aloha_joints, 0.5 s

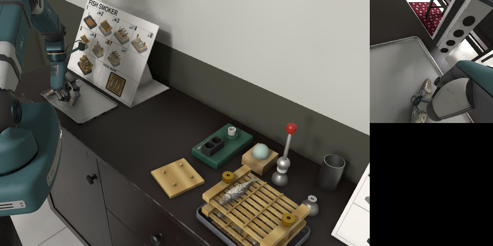R joints -88 64 67 69 -152, 112 553 873, 29 21 -93, -41 -85 -32, 0, tips 36 39 121, 21 42 63, 5 52 123. Torso joints 708. Base. Camera 343 -625 1597, 12 79 -60, 99 -15 1
[-1.529, 1.118, 1.170, 1.203, -2.649, 0.00, 0.036, 0.039, 0.121, 0.021, 0.042, 0.063, 0.005, 0.052, 0.123, 0.708, 0.000, 0.000, 0.000]

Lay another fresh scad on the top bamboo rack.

[-1.533, 1.106, 1.176, 1.209, -2.645, 0.00, 0.032, 0.041, 0.120, 0.021, 0.042, 0.063, 0.005, 0.046, 0.119, 0.708, 0.000, 0.000, 0.000]
